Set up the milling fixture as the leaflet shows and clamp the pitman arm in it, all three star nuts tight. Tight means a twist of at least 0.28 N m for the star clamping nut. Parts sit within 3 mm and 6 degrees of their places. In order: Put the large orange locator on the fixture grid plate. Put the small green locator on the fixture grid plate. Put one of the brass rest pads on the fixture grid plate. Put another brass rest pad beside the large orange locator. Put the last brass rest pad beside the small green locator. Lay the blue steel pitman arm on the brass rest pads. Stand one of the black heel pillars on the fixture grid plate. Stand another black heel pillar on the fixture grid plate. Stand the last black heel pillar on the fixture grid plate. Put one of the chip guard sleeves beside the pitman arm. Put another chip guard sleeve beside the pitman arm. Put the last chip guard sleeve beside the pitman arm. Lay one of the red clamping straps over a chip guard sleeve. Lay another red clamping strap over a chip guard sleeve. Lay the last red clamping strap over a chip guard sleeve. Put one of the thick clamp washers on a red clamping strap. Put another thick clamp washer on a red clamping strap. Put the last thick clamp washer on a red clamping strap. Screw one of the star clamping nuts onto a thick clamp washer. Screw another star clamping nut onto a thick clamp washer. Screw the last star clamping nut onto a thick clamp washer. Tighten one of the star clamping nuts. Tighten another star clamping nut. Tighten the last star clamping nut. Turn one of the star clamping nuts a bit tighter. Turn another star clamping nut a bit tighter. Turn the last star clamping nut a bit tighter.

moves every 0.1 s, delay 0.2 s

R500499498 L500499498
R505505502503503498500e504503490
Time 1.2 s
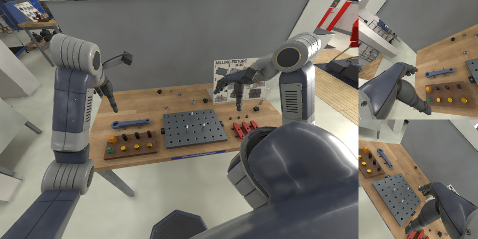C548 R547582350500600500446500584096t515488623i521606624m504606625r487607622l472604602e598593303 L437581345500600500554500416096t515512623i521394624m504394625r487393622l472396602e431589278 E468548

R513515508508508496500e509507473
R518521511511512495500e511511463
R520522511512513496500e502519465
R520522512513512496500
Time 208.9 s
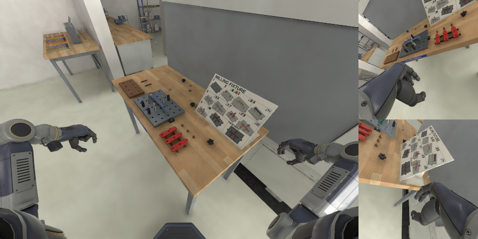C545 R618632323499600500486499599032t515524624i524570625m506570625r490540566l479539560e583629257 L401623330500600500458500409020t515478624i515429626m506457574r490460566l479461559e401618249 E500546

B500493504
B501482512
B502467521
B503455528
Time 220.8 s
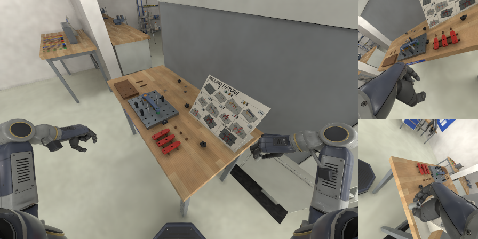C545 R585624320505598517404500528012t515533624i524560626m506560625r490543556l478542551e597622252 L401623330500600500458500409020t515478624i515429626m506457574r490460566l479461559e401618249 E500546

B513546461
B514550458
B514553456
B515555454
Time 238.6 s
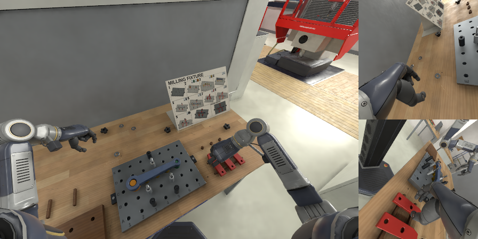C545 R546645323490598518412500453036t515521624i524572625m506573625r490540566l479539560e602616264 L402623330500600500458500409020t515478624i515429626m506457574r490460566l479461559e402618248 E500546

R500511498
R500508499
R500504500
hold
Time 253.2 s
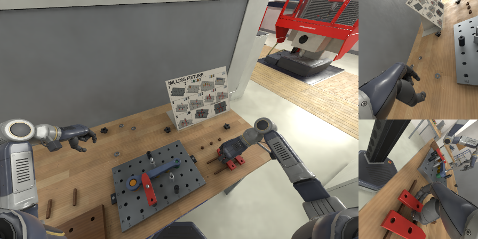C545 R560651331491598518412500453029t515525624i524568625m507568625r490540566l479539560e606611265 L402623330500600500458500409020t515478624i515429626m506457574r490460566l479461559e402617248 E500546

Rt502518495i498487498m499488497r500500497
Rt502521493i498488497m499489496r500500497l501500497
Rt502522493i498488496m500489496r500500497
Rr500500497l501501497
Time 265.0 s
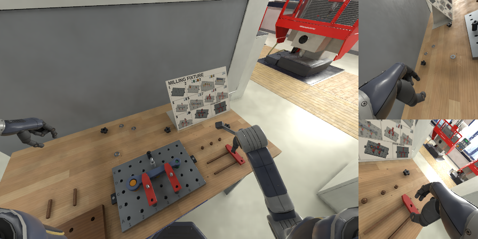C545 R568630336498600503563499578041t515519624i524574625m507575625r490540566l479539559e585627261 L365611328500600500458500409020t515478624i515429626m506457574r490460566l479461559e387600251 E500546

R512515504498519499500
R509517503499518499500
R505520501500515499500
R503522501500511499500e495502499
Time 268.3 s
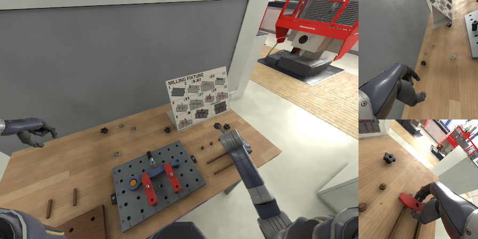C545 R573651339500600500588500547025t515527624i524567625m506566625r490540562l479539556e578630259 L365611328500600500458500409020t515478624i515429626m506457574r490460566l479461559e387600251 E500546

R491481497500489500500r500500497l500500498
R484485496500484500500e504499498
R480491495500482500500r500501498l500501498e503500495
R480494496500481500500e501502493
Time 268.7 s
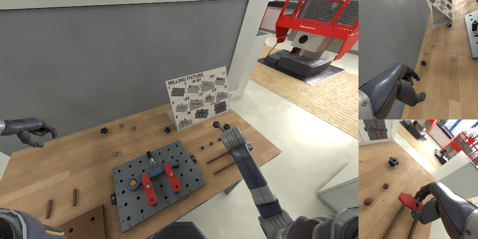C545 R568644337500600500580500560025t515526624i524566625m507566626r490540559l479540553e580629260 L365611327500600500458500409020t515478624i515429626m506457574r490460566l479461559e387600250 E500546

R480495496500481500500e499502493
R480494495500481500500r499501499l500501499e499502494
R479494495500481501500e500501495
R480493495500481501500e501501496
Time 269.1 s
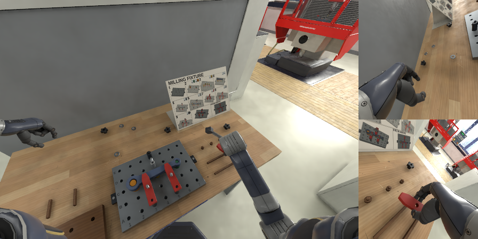C545 R559642336501600500560500580025t515526624i524566625m507566626r490541557l478541552e579630257 L365611327500600500458500409020t515478624i515429626m506457574r490460566l479461559e387600251 E500546

R481494495500481500500r500501499l500500499e501500497
R481495495500482500500e502500497
R480495496500482501500e503499499
R480495495500481501500e504499500
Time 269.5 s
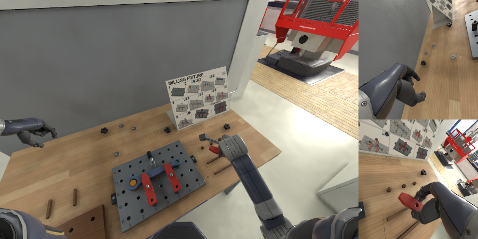C545 R550640334501600500535500594025t515526624i524566625m507566626r490542556l478542551e579631255 L365611328500600500458500409020t515478624i515429626m506457574r490460566l479461559e387600251 E500546

R480495495500481500500e505499502
R480494494500481500500e506498504
R480493494500481500500e507497505
R481494496500482501500e508496507
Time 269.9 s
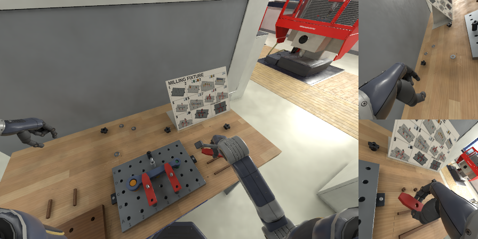C545 R541638332501600499506500600025t515526624i524566625m507566626r490542556l478541551e581630256 L365611328500600500458500409020t515478624i515429626m506457574r490460566l479461559e387600251 E500546

R480495496500482501500e508495509
R480495496500481500500e508495510
R479494495500481500500e508495512
R480494495500482501500e508494514
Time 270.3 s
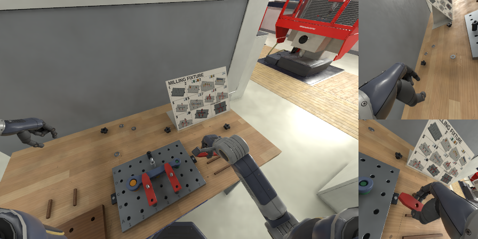C545 R531637330501600500478501598025t515526624i524566625m507566626r490542556l478541551e584628259 L365612328500600500458500409020t515478624i515429626m506457574r490460566l479461559e387600251 E500546

R480494496500481501500
R482494496500482500500
R489495497501489500500
hold
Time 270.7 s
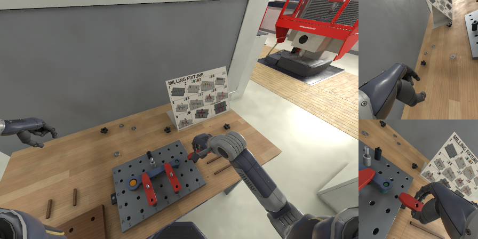C545 R523634329501600500452501587025t515526624i524566625m507566626r490542556l478541551e587625266 L365611328500600500458500409020t515478624i515429626m506457574r490460566l479461559e387600251 E500546

R500499498
hold
R500498499500499501500
R492496498500492500500
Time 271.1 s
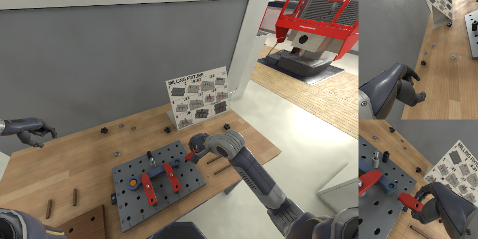C545 R521634329501600500449500586025t515526624i524566625m507566626r490542556l478541551e587625266 L365611327500600500458500409020t515478624i515429626m506457574r490460566l479461559e387600251 E500546

R484495497500485500500
R480494496500482500500
R479494495500482500500
R479494494500481500500
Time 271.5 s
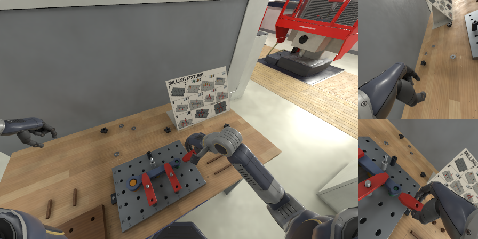C545 R515633328501600500434500575025t515526624i524566625m507566626r490542556l478541551e588622272 L365611328500600500458500409020t515478624i515429626m506457574r490460566l479461559e387600251 E500546

R479494495500481501500e501488520
R480494495500481501500e500487521
R480493495500481500500e497488522
R479493496500482501500e494488522
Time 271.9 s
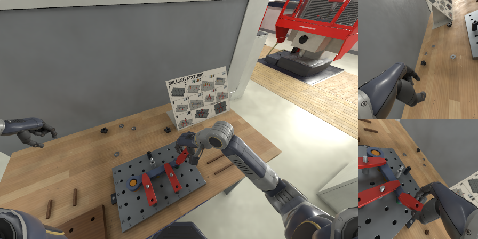C545 R506631326501600500415501553025t515526624i524566625m507566626r490542556l478541551e588617281 L365611327500600500458500409020t515478624i515429626m506457574r490460566l479461559e387600250 E500546

R479494496500482501500
R480495495500481500500
R481494495501481500500
R480494495501482501500
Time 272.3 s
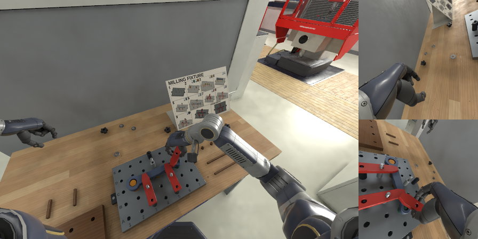C545 R496629324501600500404501527025t515526624i524566625m507566626r490542556l478541551e584612290 L365611327500600500458500409020t515478624i515429626m506457574r490460566l479461559e387600250 E500546

R480494495500482501500
R480493495500481500500
R480493495500481500500
R481493494500482501500
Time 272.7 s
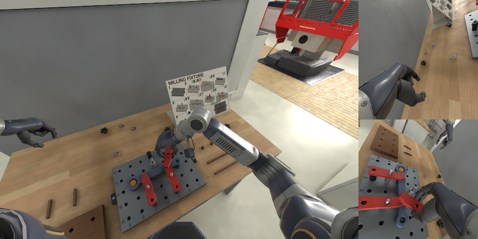C545 R487627322501600500400501498025t515526624i524566625m507566626r490542556l478541551e578607298 L365611327500600500458500409020t515478624i515429626m506457574r490460566l479461559e387600250 E500546

R482493494500482501500
R481494495500481500500
R480496496500482500500
R483502496500484500500e480489511
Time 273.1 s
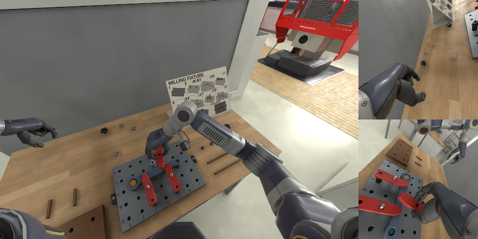C545 R478624320500600500405500470025t515526624i524566625m507566626r490542556l478541551e568601305 L365611327500600500458500409020t515478624i515429626m506457574r490460566l479461559e387600250 E500546

R487507496500488501500e485493506
R494505498501493501500
hold
R502498499500500500500
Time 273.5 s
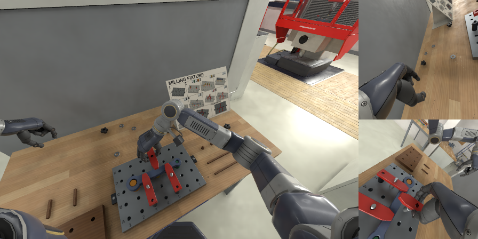C545 R472627319500600500412500453025t515526624i524566625m507566626r490542556l478541551e562598307 L366612327500600500458500409020t515478624i515429626m506457574r490460566l479461559e388600250 E500546

hold
hold
hold
hold
hold
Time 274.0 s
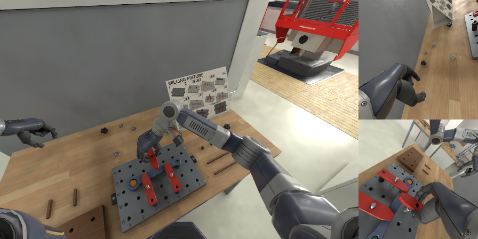C545 R472627319500600500412500453025t515526624i524566625m507566626r490542556l478541551e562598308 L366612327500600500458500409020t515478624i515429626m506457574r490460566l479461559e387600250 E500546

hold
R500500499501499500500
R498501499502498500500
R498502499
R499502499
R500502499
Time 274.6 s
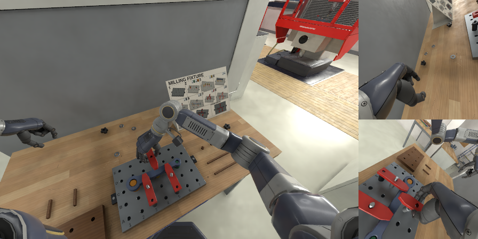C545 R471628319500600502413501451025t515526624i524566625m507566626r490542556l478541551e561598308 L366612327500600500458500409020t515478624i515429626m506457574r490460566l479461559e387600250 E500546

R501501499
R501502499
R501503499
R501504499
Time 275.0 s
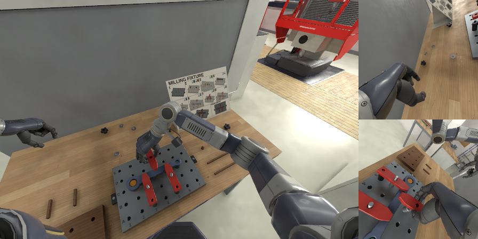C545 R471629319500600502413501451025t515526624i524566625m507566626r490542556l478541551e561599307 L366612327500600500458500409020t515478624i515429626m506457574r490460566l479461559e387600250 E500546

R501504499
hold
hold
hold
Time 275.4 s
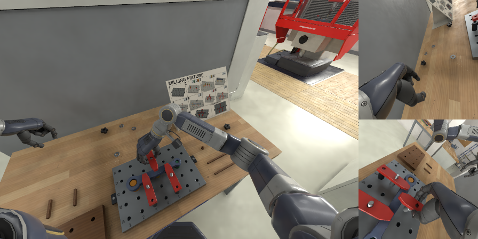C545 R471632319500600502413501451025t515526624i524566625m507566626r490542556l478541551e561600307 L366612327500600500458500409020t515478624i515429626m506457574r490460566l479461559e387600250 E500546

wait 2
R500504499
R500509499
R501510498
R501508498
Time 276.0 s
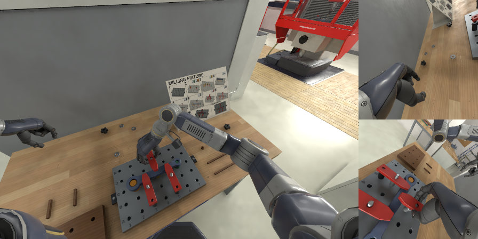C545 R470633319500600502413501451025t515526624i524566625m507566626r490542556l478541551e561601306 L366612327500600500458500409020t515478624i515429626m506457574r490460566l479461559e387600250 E500546

R501505499
Rt500521493r500501499
hold
hold
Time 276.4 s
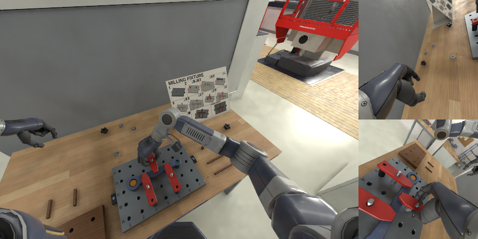C545 R470636319500600502413501451025t516526624i524566625m507566626r490543556l478541551e561602305 L365612327500600500458500409020t515478624i515429626m506457574r490460566l479461559e387600250 E500546

hold
Lt500501501i500498500
Lt500508502i499490501
Lt500520502i499479501
Lt500527499i500475499
Lt500526497i501477497
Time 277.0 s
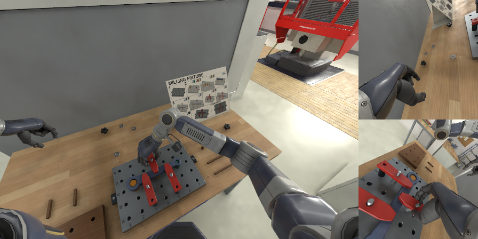C545 R470636319500600502413501451025t516526624i524566625m507566626r490543556l478541551e561602305 L365612327500600500458500409029t515483625i515422627m506457574r490460566l479461559e387600250 E500546

hold
hold
hold
hold
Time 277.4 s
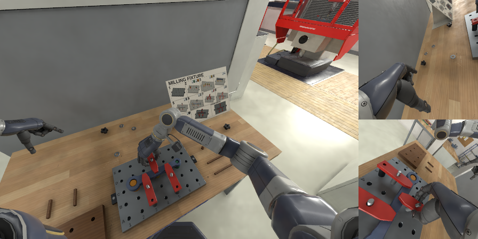C545 R470636319500600502413501451025t516526624i524566625m507566626r490543556l478541551e561602305 L365612327500600500458500409071t515512623i515395624m506457574r490460566l479461559e387600250 E500546

Rt500511498i499496499m499494498 L511502512500499500500t500492501i499508501
Rt500499500i500499500m500499500 L521506525t500488501i499511501
R501498500t500499500i500502500m500502500 L526514533500498500500t500486501i500512501
Rt500498500i500503500m500503500 L526521536500497500500t500489497i500508499
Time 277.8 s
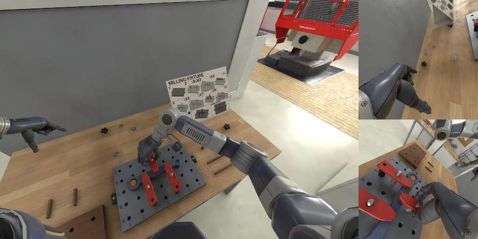C545 R471636319500600502413501451026t515525625i524566625m506566626r490543556l478541551e561602306 L370613333500600500459500409061t515505624i515403626m506457574r490460566l479461559e388601254 E500546

R501498499t500497500i500504500m500504500 L527524537500497500500t500489490i500509490
R501495498t500494500i500506500m500507500r500499502l500499501 L528523538t500487483i500511484
R501485499t500496500r500496503l501498505 L529523538501497500500i501510484
R503475500500502500500r500498506l501499504 L530522539501497501500t500492492i501507492
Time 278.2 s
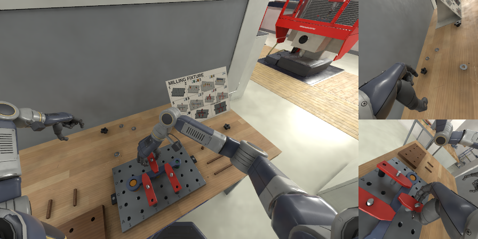C545 R470635319500600502413501451035t516521624i524571625m507571626r490543556l478541551e561602306 L381623350501600500462500407037t516489615i515418617m506457574r490460566l479461559e393604262 E500546

R515470501500508500500r500499504l501498504 L531523539501497501500t500497499i500502500m500500499r500500499e511501522
R529471502500514501500r500500503l500499504e528497498 L531524538500497500500t501499499i501501499m499500500r500499500
R542478502500517501500r500500502l500499504e538503491 L528523537501497500500t501498499i501502498m499500500r500500501
R549486502499517500500r500500502l500501503e540508484 L526523537501497501500m500500501r500500501
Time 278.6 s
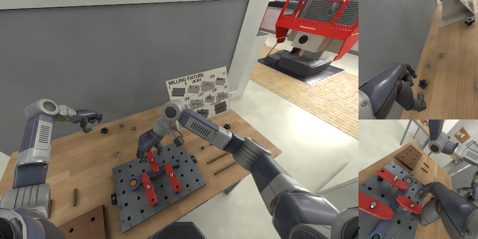C545 R477623320500600502408500462041t515519624i524574625m507575626r490540561l479539556e567599306 L394634367501600499467499406027t516482608i516423610m506456574r490460566l479461559e399605272 E500546

R551489502499517500500r500500502l501500502e539510479 L525523536501497501500i500502499m501500500
R550489502500518500500r500500502e536509477 L524522533t500495499i500506499m501500498r500500498l500500499
R550490503500518500500r500500502e534508475 L519524523501498500500t500499500i500501500m500500499r500500499l500500501
R551490503499517500500r500500502 L512523513t500498499i500503499l500500499
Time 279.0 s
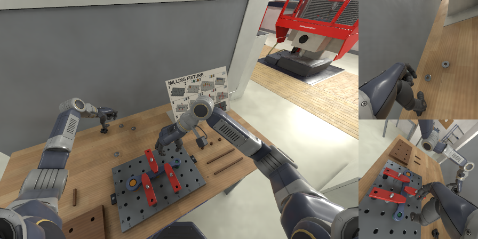C545 R498618322499600502401499488041t515519624i524574625m507575626r490540564l479539560e584603298 L404644383500600499470499405023t516480606i517427607m506456574r490460566l479461559e405603284 E500546

R553489503499517500500 L505514505t500502500i500497500m500500501r500500501l500500501
R554488503499517499500 Lm500500501
R555488504500518499500 Li500498501
R554489504500518500500e523500472
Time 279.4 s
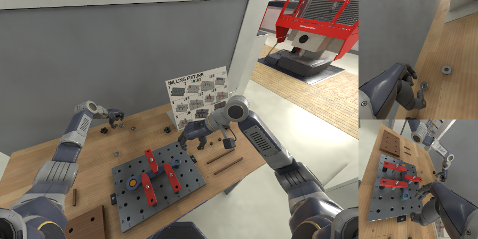C545 R520613324499600501401499514041t515519624i524574625m507575626r490540566l479539560e597606285 L407651387500600500471500404023t516479606i517427607m506457574r490460566l479461560e408603287 E500546

R553489504499517500500
R551490504499517499500
R549490503499517499500 L500500499
R548489502500518500500
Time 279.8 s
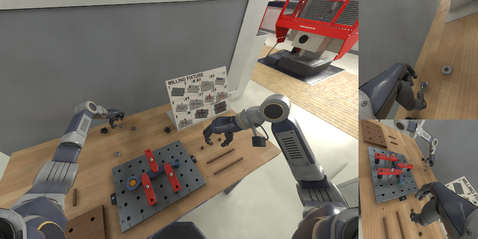C545 R543608327499600501409499540041t515519624i524574625m507575626r490540566l479539560e605607273 L407651387500600500471500404023t516480606i517426608m506457574r490460566l479461560e408603287 E500546

R548489503500518500500
R548490503500517499500e512493483
R550490504500517499500e513491484
R552489505500518500500e511491486
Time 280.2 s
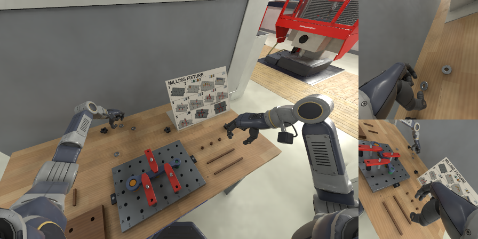C545 R565604329499600501423499563041t515519624i524574625m507575626r490540566l479539560e611606264 L407651387500600500471500404023t516480606i517426608m506457574r490460566l479461560e408603287 E500546

R552489504499518500500e510491488
R551489503499518499500e510490490
R551489502500517499500e510489491
R548489502500515500500e509489493
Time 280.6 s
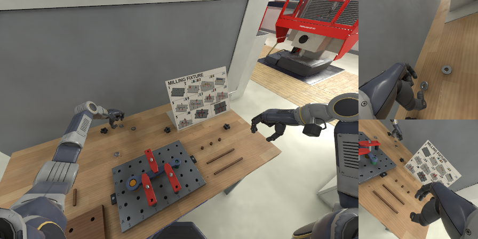C545 R587600331499600500443500582041t515519624i524574625m507575626r490540566l479539560e615603258 L407651387500600500471500404023t516480606i517426608m506457574r490460566l479461560e408603287 E500546

R530492501500509500500
hold
hold
hold
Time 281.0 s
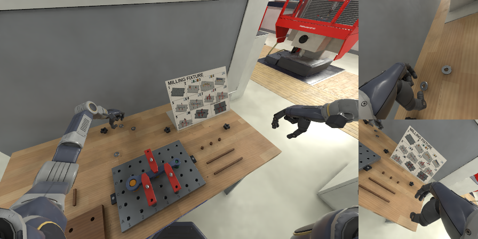C545 R601597332499600500455500589041t515519624i524574625m507575626r490540566l479539560e617599256 L407651387500600500471500404023t516480606i517426608m506457574r490460566l479461560e408603287 E500546

hold
hold
R498500499 L499498499
hold
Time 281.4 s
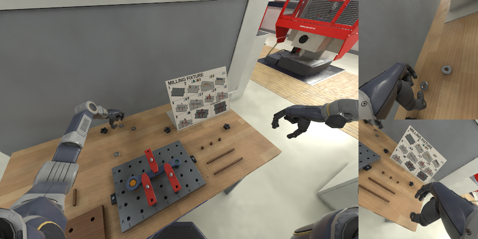C545 R601597332500600500455500589041t515519624i524574625m507575626r490540566l479539560e618599256 L407651387500600500471500404023t516480606i517426608m506457574r490460566l479461560e408603287 E500546

hold
hold
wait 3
L502507499
L504514500
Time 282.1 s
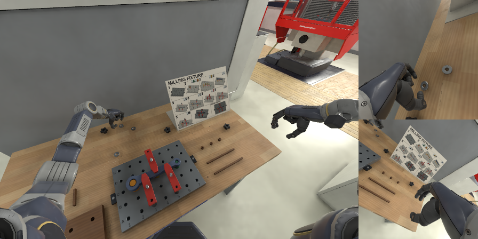C545 R600597332500600500455500589041t515519624i524574625m507575626r490540566l479539560e617600256 L406651388500600500471500404023t516480606i517426608m506457574r490460566l479461560e408603287 E500546

L504515500
L502512499
L500509499
L500506499
